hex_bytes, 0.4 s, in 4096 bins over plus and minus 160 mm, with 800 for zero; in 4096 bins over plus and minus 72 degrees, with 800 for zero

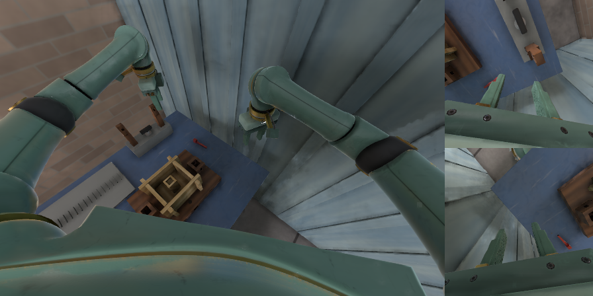R 106 418 312, 0 100 0, -91 0 -42, 45. L -257 403 485, 0 100 0, -18 0 98, 48. Base. Camera 615, 0 84 55, 100 0 0

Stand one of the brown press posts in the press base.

8008008008008008009829A69167738068004AA8FB800800800
